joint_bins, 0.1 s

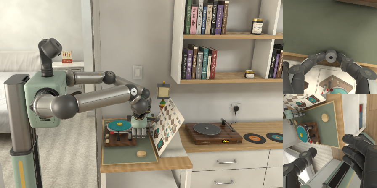R joints 132 64 -125 98 -61 46 -128, 539 -286 336, 7 61 -79, -9 -78 -61, 50, tips 0 -35 145, 23 33 147, 0 33 147, -23 33 146. L joints 90 23 -128 45 -59 27 33, 679 320 28, 0 -4 -100, -5 100 -4, 18, tips 0 21 145, 23 -91 138, 0 -14 146, -23 -89 139. Torso joints 748. Base. Camera 367 -1552 954, 13 94 -32, 99 -14 2

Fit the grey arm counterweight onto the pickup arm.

128 128 128 128 128 128 128 101 128 128 128 128 128 128 128 128 128 128 128 128 132 131 129 133 125 127 128 4 128 128 128 128 129 128 128 128 128 128 131 130 128 128 128 128
